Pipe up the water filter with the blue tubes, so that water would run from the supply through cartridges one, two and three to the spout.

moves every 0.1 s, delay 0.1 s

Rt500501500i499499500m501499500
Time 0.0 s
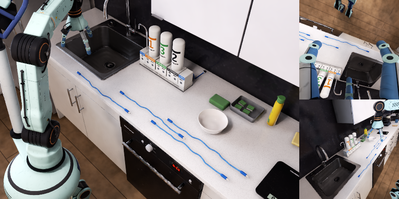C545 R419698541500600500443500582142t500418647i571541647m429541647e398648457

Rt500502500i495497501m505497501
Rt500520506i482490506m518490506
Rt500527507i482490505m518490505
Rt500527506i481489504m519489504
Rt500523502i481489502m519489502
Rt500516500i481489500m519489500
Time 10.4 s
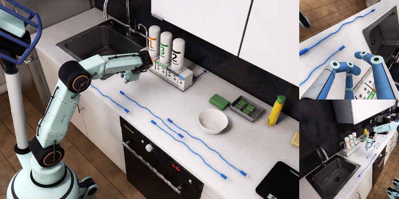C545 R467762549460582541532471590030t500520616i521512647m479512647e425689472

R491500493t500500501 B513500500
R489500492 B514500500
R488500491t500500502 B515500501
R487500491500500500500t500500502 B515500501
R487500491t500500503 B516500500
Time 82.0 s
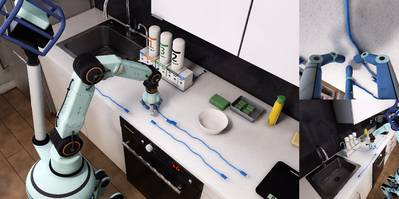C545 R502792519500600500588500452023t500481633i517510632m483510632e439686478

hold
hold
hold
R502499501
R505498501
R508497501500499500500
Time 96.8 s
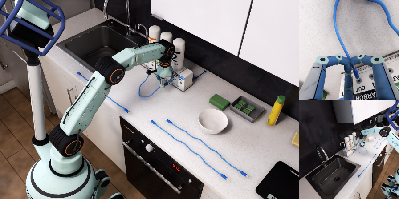C545 R520780558500600500525500597001t500493632i509506633m493501631e456706500

R501498500
R501497501
R501498501
R501499502
R502500501
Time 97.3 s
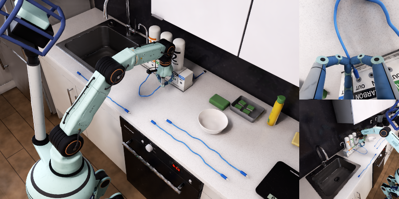C545 R520779558500600500525500597001t500493632i509506633m493501631e456706500

R502500501
R502500501
R501501501
hold
hold
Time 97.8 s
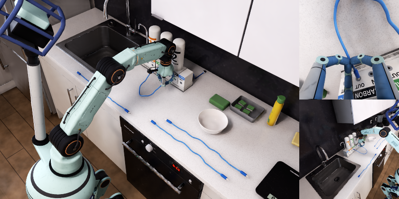C545 R521780558500600500525500597001t500493632i509506633m493501631e456707500

hold
R501500499
hold
R502500499
hold
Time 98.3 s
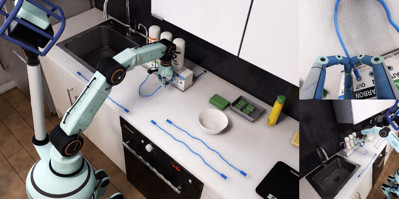C545 R521779558500600500525500597001t500493632i509506633m493501631e457707500

R501501501
R501500502
R502500502
hold
R502501501
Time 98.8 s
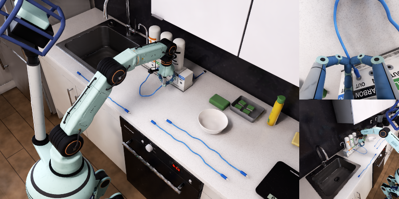C545 R522780558500600500525500597001t500492632i509506633m493501631e457708501

R501500501
hold
hold
R501500500500502500500
R502500500500503500500
R503500500500504500500
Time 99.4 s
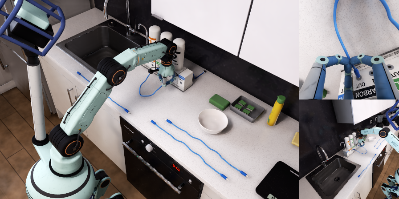C545 R522780558500600500527500596001t500492632i509506633m493501631e458708501

R503500500500504500500
R502500500500504500500
R502500499500504500500
R502501499500503500500
R502501500500504500500
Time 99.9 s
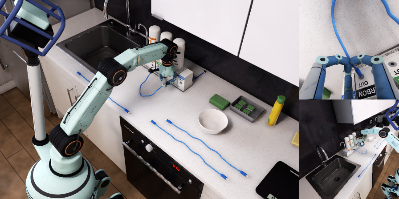C545 R523780558500600500533500594001t500492632i509506633m493500631e458708501

R502501500500504500500
R502500500500504500500
hold
R501500500
hold
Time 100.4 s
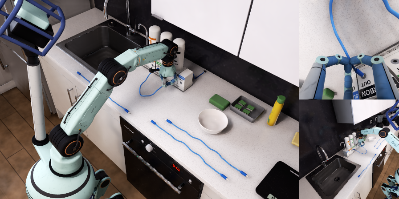C545 R523780557500600500538500592001t500492632i509506633m493500631e458709501

hold
R500500500
hold
R499499499
hold
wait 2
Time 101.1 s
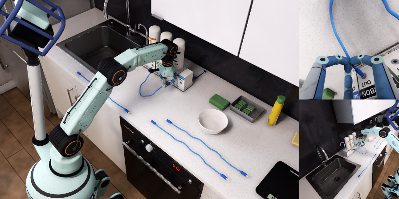C545 R523780557500600500538500592001t500492632i509506633m494500631e458708500

hold
R499501501
R498501502
R498501502
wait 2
R501500501
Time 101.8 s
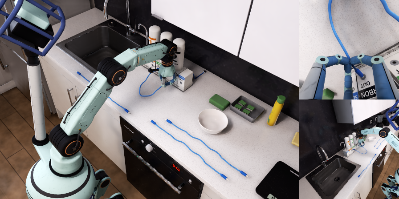C545 R522780558500600500538500592001t500492632i509506633m493500631e458708501

hold
R501500502
R502499502
hold
R501500501
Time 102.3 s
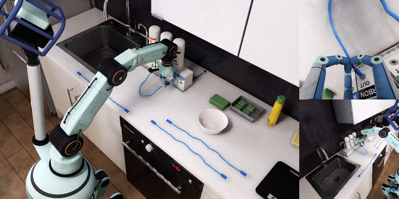C545 R523780558500600500538500592001t500492632i509506633m493500631e458709501

hold
Ri485491488
hold
hold
R500501500
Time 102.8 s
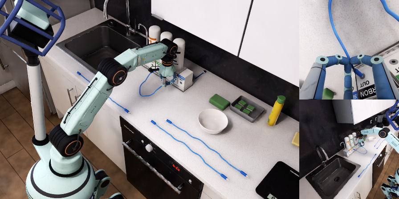C545 R523780558500600500538500592001t500492632i509506633m493500631e458709501

hold
R499500500
R498500500
hold
R499501501
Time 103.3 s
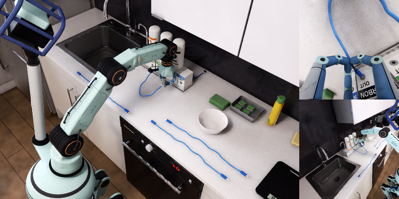C545 R522780558500600500538500592001t500492632i509506633m493500631e457708501

R499502502
hold
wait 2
R501500500
R501500501
R501500501
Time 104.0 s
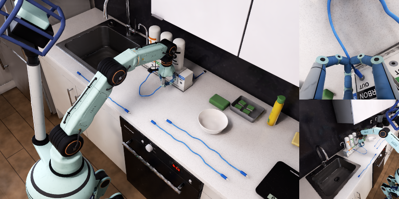C545 R522780559500600500538500592001t500492632i509506633m493500631e458708501

R501500501
R502500501
R502500502
hold
hold
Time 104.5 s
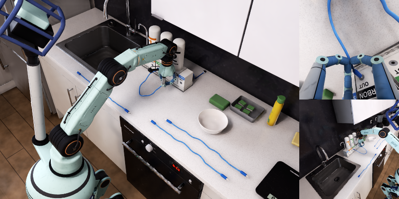C545 R522780559500600500538500592001t500492632i509506633m493500631e458709502

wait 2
R500500500
R500500499
R500500498
R500500498
hold
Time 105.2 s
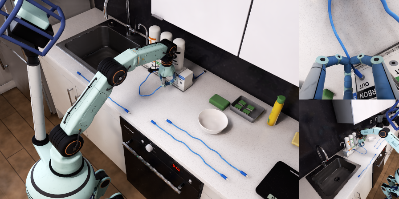C545 R522780558500600500538500592001t500492632i509506633m493500631e458708501

hold
Rm512496491
Rt500504495i490494491m507499494
Rt500495499i500499497m498505499
Rt500489500i506503499m491508501
Rt500489502i507504500m489510503
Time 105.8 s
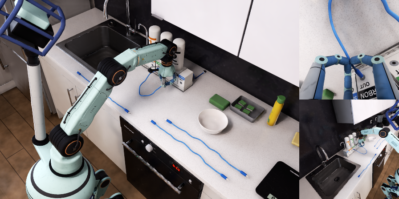C545 R522780558500600500538500592006t500489631i511506632m492503630e458708501

Rt500490502i507504500m490509503
Rt500494501i504502500m496504501
Ri501501500m499501500
Rt500500501
Rt500502500m501499500
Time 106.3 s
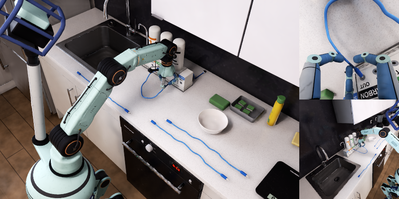C545 R522780558500600500538500592025t500478633i517510632m483510633e458708501

Rt500503500
R500498499t500503498i498499499m502498498
R500497499t500501500i500499501m501500500
R501497500501501499500
R501498501503503498500i501500501
R500499500504505497500
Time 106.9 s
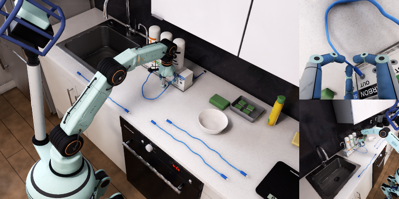C545 R523779558501600501539499592022t500481633i517509633m484510633e457707500

R501499500505506496500
R502499501506507496500
R502499502506507496500
R503499502505506495500
R504500503505506495500
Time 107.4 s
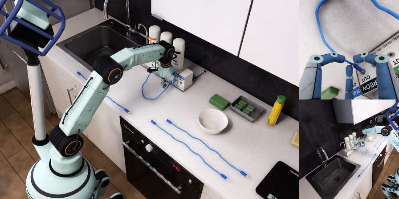C545 R524779559509599510549487586022t500481633i517509633m484510633e453701496

R505500503505506496500
R505500502505506497500
R504500502504504497500
R502500502502503498500
R501500502
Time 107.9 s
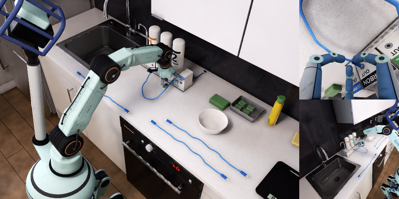C545 R526779560517597516556477580022t500481633i517509633m484510633e451699494

hold
hold
hold
R500500499500498500500
R501500499500496499500
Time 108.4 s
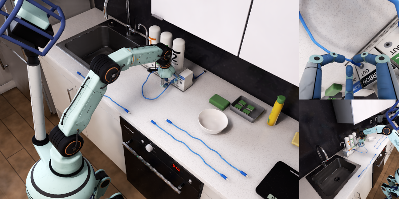C545 R526779561517597516556477580022t500481633i517509633m484510633e452699495

R502499498499493499500
R502500498498491499500
R502501497498490500500
R502502497498489500500
R502502497498488499500
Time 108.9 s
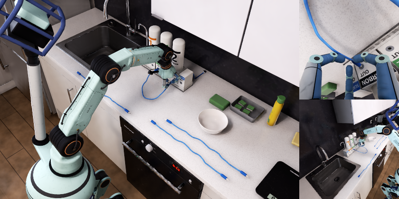C545 R527779559515597516542478588022t500481633i517509633m484510633e452700494

R501502498498488499500
R501502499498488499500
R501502499498489499500
R501503499499492499500
R501504500499495500500
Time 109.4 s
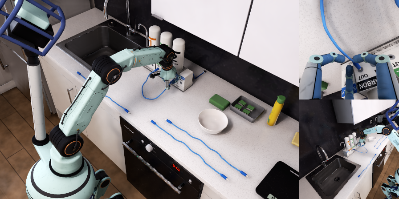C545 R528780559514598516522481596022t500481633i517509633m484510633e453700494

R500505500
R500506500500499500500
R500504500
R500503500
hold
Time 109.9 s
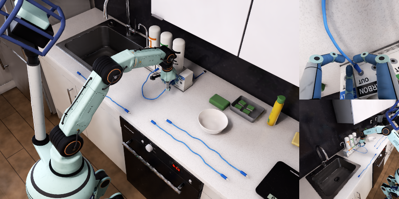C545 R528783559514598516520481596022t500481633i517509633m484510633e454701495

hold
hold
R499499500t500505500i495498500m504497500
R499498501
Rt500505500i495497500m504497500
R499500501t500505500i495497500m505497500
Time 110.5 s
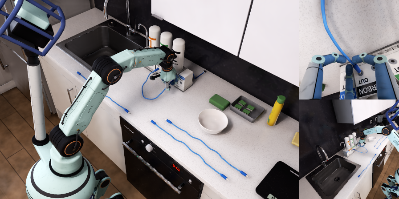C545 R528782559514598516520481596013t500485633i513508633m487507633e454701495

R499500501t500505500i495497500m505497500
Rt500505499i495497499m505497499
Rt500506499i494496499m505497500
Rt500501498i498498498m505497499
Rm506497499
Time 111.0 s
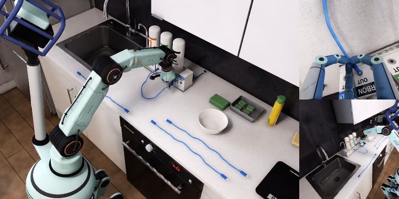C545 R527782559514598516520481596006t500489634i510506635m491504634e454701495

Rt500502498i497498497m503499498
Rt500506497i492496495m505498495
Rt500508496i489494493m508496493
Rt500509495i487493491m510494492
hold
hold
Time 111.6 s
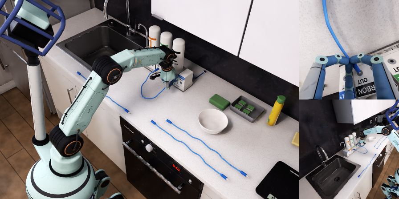C545 R527782559514598516520481596003t500491633i510505634m492504633e454701495

R500500500500502500500
R500499500501504500500m511495492
R499499501501506500500
R499499501501507501500
R499499501501508501500
R499499501502509500500
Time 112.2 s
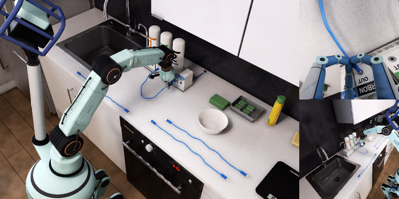C545 R527782559514598516529480593003t500491633i510505634m493504633e453701495

R499499502502509500500
R499498502502509501500
R499499502501510501500
R499499502501510501500
R499499502502509500500i487494491
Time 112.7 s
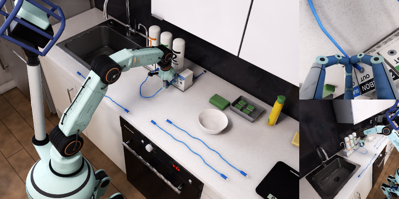C545 R526781560516597516546478586003t500491633i511505634m493503633e452700495

R499499502502508500500
R499499501501506501500
R500499501500504501500
R501500501500502500500
hold
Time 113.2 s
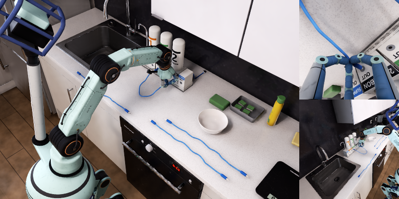C545 R526781561517597516555477580003t500491633i511505634m493503633e452699495

R500500500
hold
Rt500508494i486493489m512494490
R501500501t500510493i483492487m514493488
hold
R501499501
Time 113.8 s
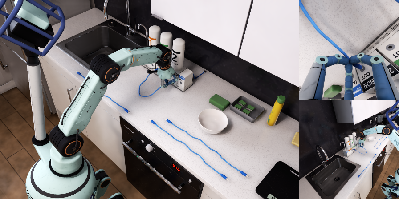C545 R526781561518597516555476580003t500491633i510505634m493503633e452699495

R502498501i483492487
hold
R502500502
hold
R501499502
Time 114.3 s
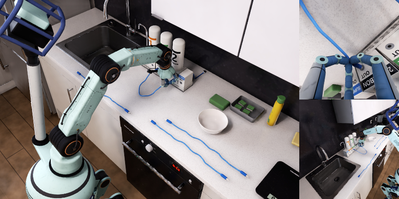C545 R526780561518597516555476580002t500491633i510505634m493503633e452700495

R501499501
hold
R502500501
hold
hold
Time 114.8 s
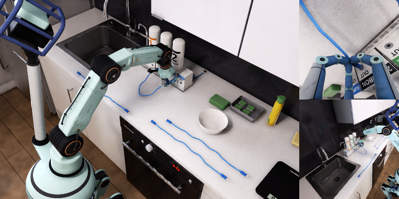C545 R527780562518597516555476580003t500491633i510505634m493503633e452700495

hold
R501500501
R500500502
R500499503
R500499503
R501500503
R502500503
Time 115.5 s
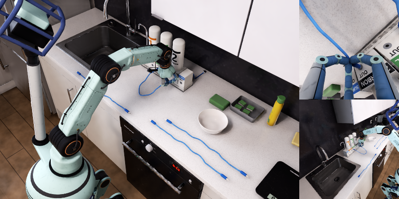C545 R526780562518597516555477580002t500491633i510504634m493502633e452700496

R502500503
R503500503
Rm515494488
R503501503
hold
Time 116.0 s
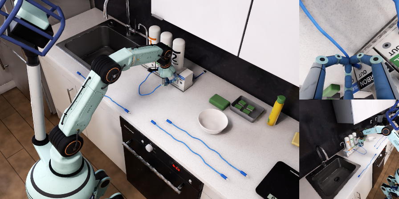C545 R527780563517597516555477580002t500491632i510504634m492502633e453701496

hold
Rt500510493
hold
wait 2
R503500502
R503500503
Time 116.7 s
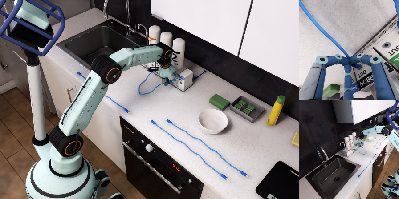C545 R527779563517597516555477580002t500492632i510504634m492501633e453701496

R504501503
hold
R503500503
R503500503
hold
hold
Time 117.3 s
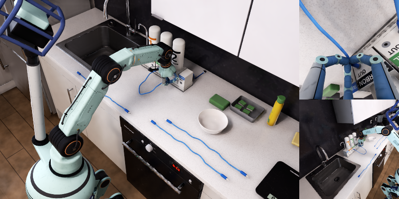C545 R528780563517597516555477580002t500492632i510503634m492501633e453702497

hold
R503501503501500499500t500511492i482492485m518494485
R503501503502500498500t500512492i482491484
R503501503503500498500
R503501502502500498500
R503501502502500497500
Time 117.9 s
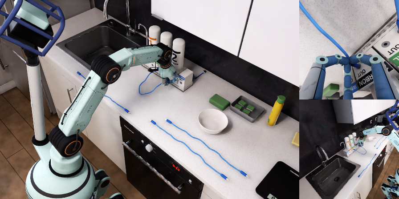C545 R528780564519596519555473579001t500492632i509503634m492499633e452700496

R503501502502500497500
R503500502503500498500
R503500502502500498500
hold
R503501502501500499500
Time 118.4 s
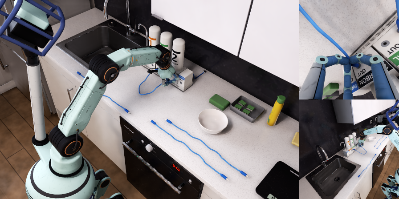C545 R528780564523595522554469578001t500492632i509503634m493499632e451698494

hold
hold
R503500502500500500500
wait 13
R503501502
R504501502
R504502502
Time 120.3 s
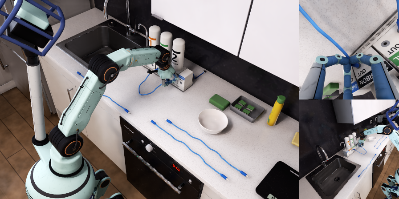C545 R528780564523595522554468578001t500492632i509503634m494498632e451698494

R505502502
hold
hold
hold
hold
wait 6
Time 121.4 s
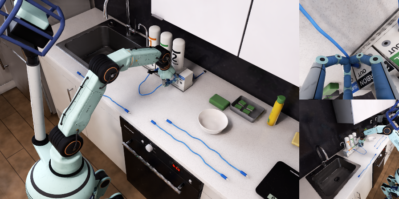C545 R528780564524595522554468578001t500492632i510503634m494498632e451699494

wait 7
R503501503
hold
R503501504
hold
hold
R504501503
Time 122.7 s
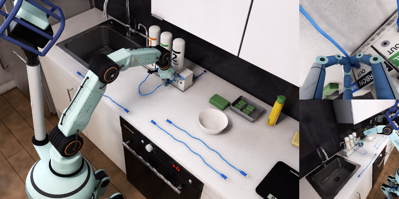C545 R528780564524595522554468578001t500492632i509503634m494498631e451699494

hold
hold
R503501502i482492485m515497488
R503501501499500501500
R502501500t500511493i483492486m515497489
R502500499499500501500m514497489
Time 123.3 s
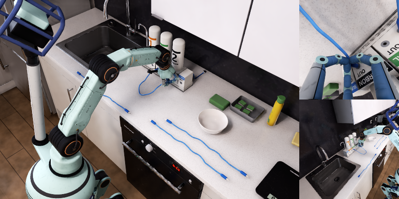C545 R528780564523595521554469578001t500492632i509503634m494498632e451699495

R501500499499500501500i483493487
R501501500499500501500
R500501500499500501500
R500500500499500501500
R500500499499500501500
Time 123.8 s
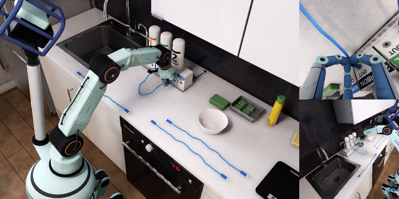C545 R527780563521596520555472579000t500492632i510504634m494499632e451699495

R500501499499500501500
hold
R500501500
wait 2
Ri483492487m513496490
Rt500505495i488495490m508499493
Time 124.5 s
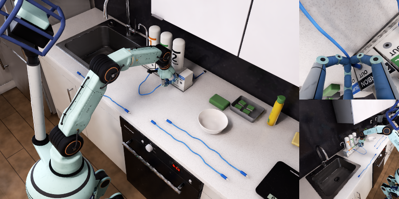C545 R527780562520596519555473579000t500493632i510504634m494499632e451699495

Rt500496499i498500496m497505498
Rt500490500i505504498m490509500
Rt500489501i506505499m489510501
Rt500490501i506506500
Rt500493501i503503500m496503501
